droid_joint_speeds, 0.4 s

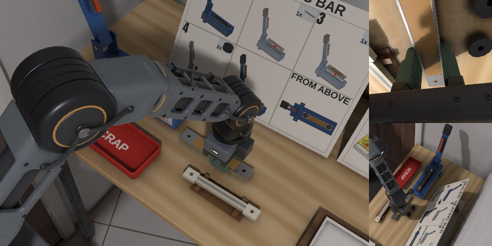R joints 16 37 94 0 49 -110, 536 -136 18, 1 0 -100, 100 7 1, 29. Torso joints 405. Camera 107 -375 815, 45 37 -81, 65 -76 2

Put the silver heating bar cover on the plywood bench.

[0.00, 0.02, 0.01, 0.00, -0.03, 0.00, 0.55, 0.000]
